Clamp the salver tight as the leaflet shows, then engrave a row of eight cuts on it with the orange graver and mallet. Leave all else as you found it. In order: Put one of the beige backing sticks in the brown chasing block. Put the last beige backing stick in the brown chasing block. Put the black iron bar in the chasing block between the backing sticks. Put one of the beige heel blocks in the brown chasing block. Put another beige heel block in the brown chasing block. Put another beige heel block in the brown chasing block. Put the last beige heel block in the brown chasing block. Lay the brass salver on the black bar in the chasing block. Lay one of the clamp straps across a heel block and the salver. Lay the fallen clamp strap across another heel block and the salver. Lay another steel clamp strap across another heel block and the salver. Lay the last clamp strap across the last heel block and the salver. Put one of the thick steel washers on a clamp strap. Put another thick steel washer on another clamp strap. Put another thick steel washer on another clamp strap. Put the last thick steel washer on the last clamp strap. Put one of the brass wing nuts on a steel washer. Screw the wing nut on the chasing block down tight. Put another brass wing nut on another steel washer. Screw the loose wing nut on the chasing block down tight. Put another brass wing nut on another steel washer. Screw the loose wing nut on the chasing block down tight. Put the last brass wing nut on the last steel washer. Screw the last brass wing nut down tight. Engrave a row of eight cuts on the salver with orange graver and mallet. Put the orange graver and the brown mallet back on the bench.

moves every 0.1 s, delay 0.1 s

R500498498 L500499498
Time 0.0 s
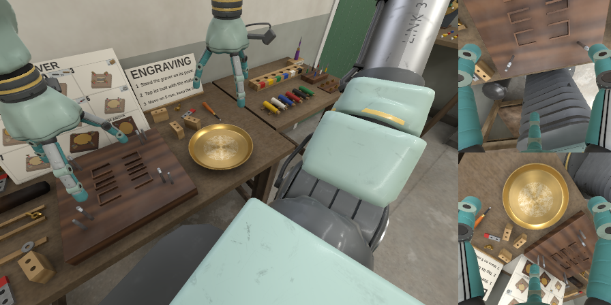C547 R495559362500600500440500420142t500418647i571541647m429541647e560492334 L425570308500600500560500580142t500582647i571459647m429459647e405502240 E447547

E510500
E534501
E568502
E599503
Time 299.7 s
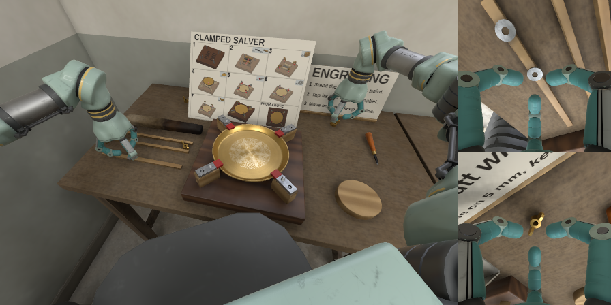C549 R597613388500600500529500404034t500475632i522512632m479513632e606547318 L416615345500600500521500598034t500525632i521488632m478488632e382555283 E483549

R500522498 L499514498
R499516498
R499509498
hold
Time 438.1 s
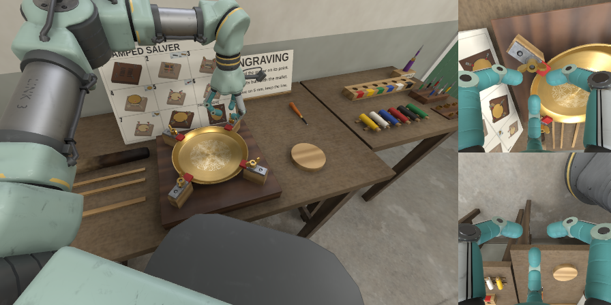C549 R620580278499600500402499522036t500474632i523513633m478513632e641545215 L494588365500600500575500434036t500526633i522487633m478487633e431524333 E516549

L478494487500443500500
L478494487500442500500
L478494487500442500500
L477494487500442500500
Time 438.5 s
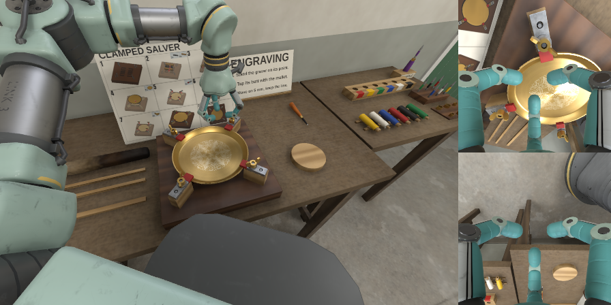C549 R620580278499600500402499522036t500474632i523513633m478513632e641545215 L487587361500600500600500494036t500526633i522487633m478487633e422525332 E516549

L477494487500442500500
L477495487500443500500
L478495487500443500500
L478495487500442500500
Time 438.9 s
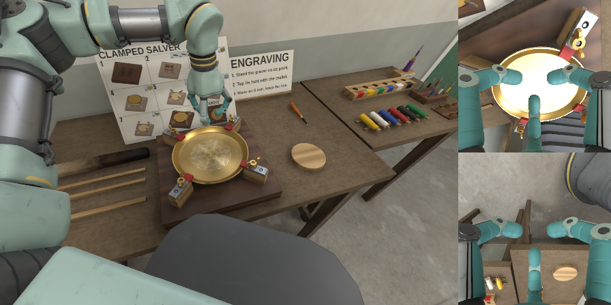C549 R620580278499600500402499522036t500474632i523513633m478513632e641545215 L480585357500600501583500556036t500526633i522487633m478487633e415526330 E516549

L477494487500442500500
L477494487500442500500
L477494487500443500500
L478495487500442500500
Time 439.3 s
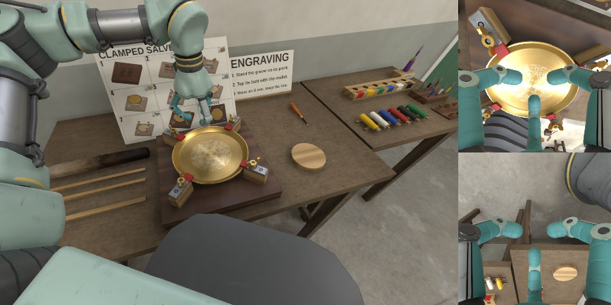C549 R620580278499600500402499522036t500474632i523513633m478513632e641545215 L473584353500600501531499595036t500526633i522487633m478487633e407528327 E516549

L478495487500442500500
L478495487500442500500
L477494487500443499500
L477494487500443499500
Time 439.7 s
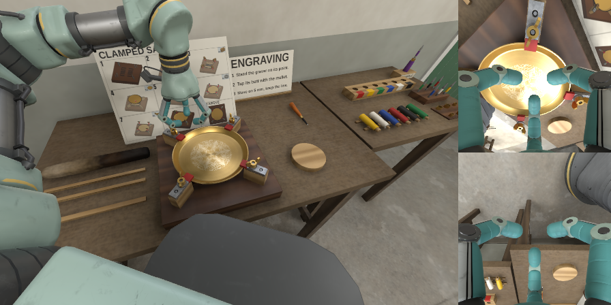C549 R620580278499600500402499522036t500474632i523513633m478513632e641545215 L466582349500600501466499594036t500526633i522487633m478487633e400530324 E516549

L477494487500443500500
L478494487499442500500
L478495487499442500500
L478495488500442500500
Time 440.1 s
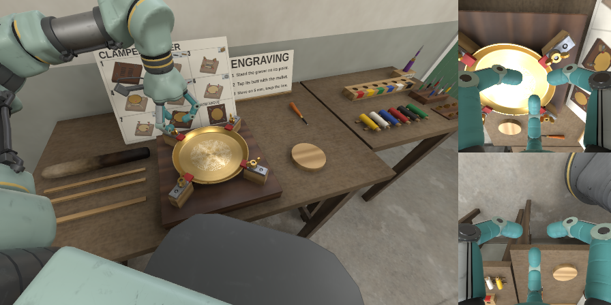C549 R620580278499600500402499522036t500474632i523513633m478513632e641545216 L459581345500600500415500553036t500526633i522487633m478487633e393533320 E516549

L478494487500443500500
L479494488500446500500
L482495489500452500500
L487496492500465500500
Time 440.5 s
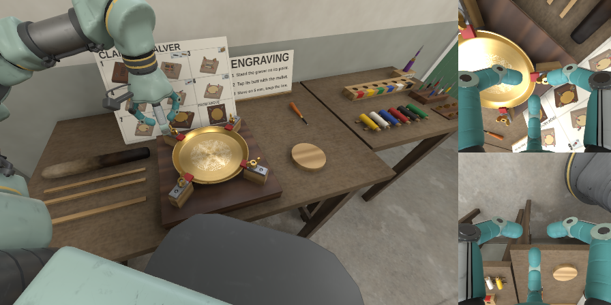C549 R620580278500600500402499522036t500474632i523513633m478513632e641545216 L452579341500600500400500494036t500526633i522487633m478487633e388536317 E516549

L492498495500479500500
hold
hold
hold
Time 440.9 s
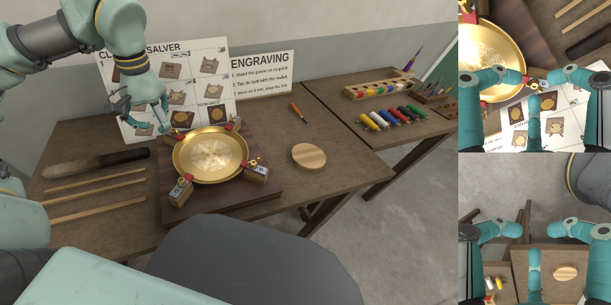C549 R620580278500600500402499522036t500474632i523513633m478513632e641545216 L450579340500600500403500476036t500526633i522487633m478487633e386537315 E516549

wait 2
Lt500507506i506496506m494497506
Lt500519512i521488514m479489514
Lt500540515i533481515m467481515
Lt500546508i537478508m462478508
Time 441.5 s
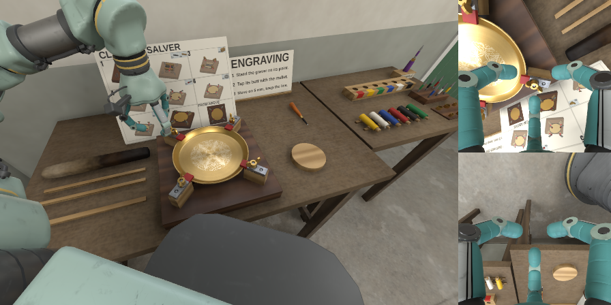C549 R620580278500600500402500522036t500474632i523513633m478513632e641545216 L450579340500600500403500476078t500546645i541476646m459476646e386537315 E516549

Li526485501
Lt500518498i517490498m483490498
Lm492495498
hold
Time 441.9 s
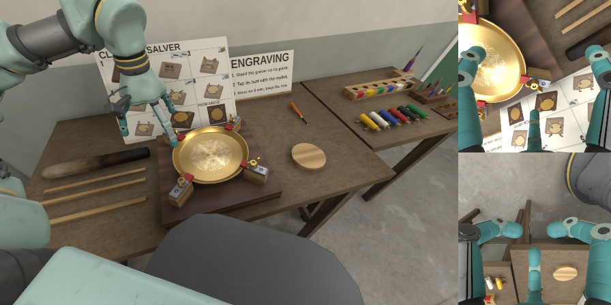C549 R620580278500600500402500522036t500474632i523513633m478513632e641545216 L450579340500600500403500476142t500581647i570460647m430460647e386537315 E516549

Rm500500501
Rt500493506i506503505m494503506
Rt500477514i520512514m479512514
Rt500457515i533519515m467519515
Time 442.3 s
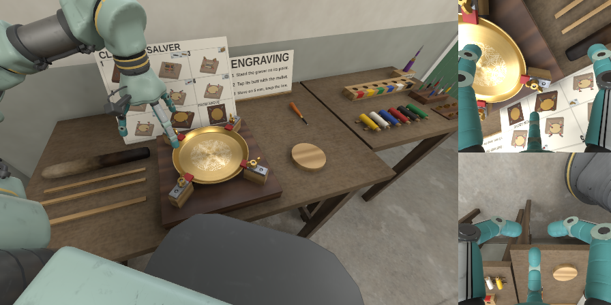C549 R620580278500600500402500522052t500466639i529517639m471517639e641545216 L450579340500600500403500476142t500582647i571459647m429459647e386537315 E516549

Rt500454508i538522509m462522509
Ri526515501m474515501
Rt500484497i517510497m483510497
Rt500494498
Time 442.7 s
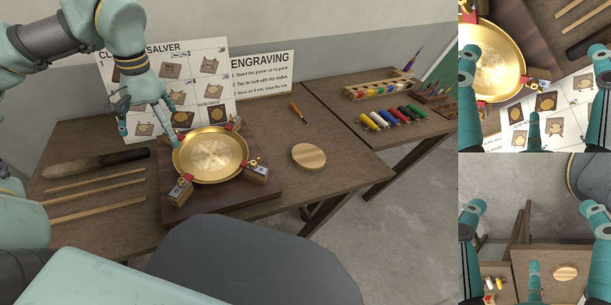C549 R620580278500600500402500522139t500421648i566538648m434538648e641545216 L450579340500600500403500476142t500582647i571459647m429459647e386537315 E516549

Ri505503499m495503499
hold
B501497506
B502493518
